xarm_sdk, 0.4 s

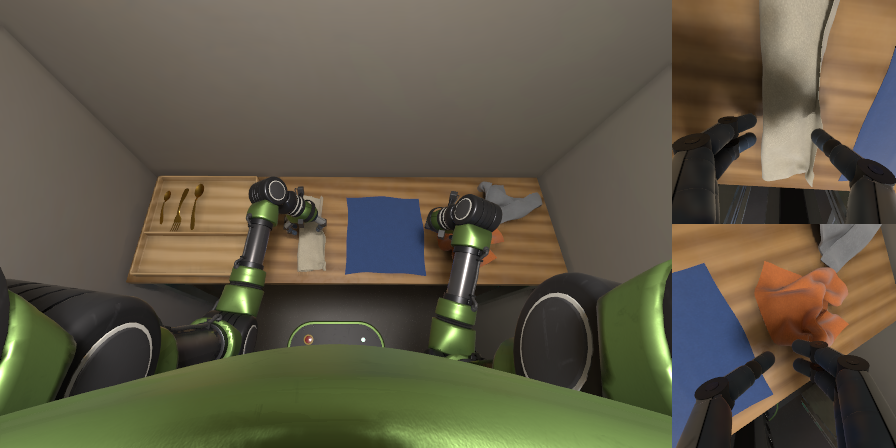R 420 -327 124, 13 -38 -92, -35 -88 31, 18, tips 0 -19 145, 12 17 147, -12 17 147. L 456 95 64, -1 -2 -100, 0 -100 2, 59, tips 0 39 145, 12 -38 146, -12 -38 146. Base. Head 0 66. Camera 92 -1 916, 41 0 -91, 0 -100 0
right.set_servo_cartesian([420.0, -327.2, 124.1, 161.2, -14.0, -16.9])
right.set_gripper_position(124)
right.move_thumb(0.0, -18.5, 145.1)
right.move_index(11.5, 17.1, 146.5)
right.move_middle(-11.5, 16.9, 146.6)
left.set_servo_cartesian([456.0, 94.8, 63.8, 179.0, 0.3, 0.1])
left.set_gripper_position(399)
left.move_thumb(0.0, 38.6, 145.2)
left.move_index(11.5, -37.7, 146.4)
left.move_middle(-11.5, -37.7, 146.5)
base.move(0.0, 0.0, 0.0)
head.move(0.0, 65.9)

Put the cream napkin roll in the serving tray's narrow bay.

right.set_servo_cartesian([420.0, -326.8, 124.2, 161.2, -14.0, -16.9])
right.move_thumb(0.0, -18.5, 145.5)
right.move_index(11.5, 17.0, 146.3)
right.move_middle(-11.5, 16.8, 146.7)
left.set_servo_cartesian([460.7, 97.8, 31.5, 177.7, 0.1, 0.2])
left.set_gripper_position(416)
left.move_thumb(0.0, 39.7, 145.2)
left.move_index(11.5, -39.3, 146.3)
left.move_middle(-11.5, -39.3, 146.4)
base.move(0.0, -0.1, 0.0)
head.move(0.1, 65.8)
